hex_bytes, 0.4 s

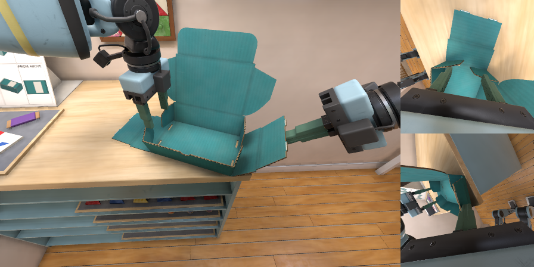R 181 234 217, -67 71 24, 67 71 -23, 0. L -111 253 317, 0 100 1, 32 -1 95, 68. Base. Head -3 46. Camera 1182, 0 72 70, 100 0 0

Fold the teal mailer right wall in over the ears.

800800800800800800FFF8027F481C80C7F57FC758800800800800800
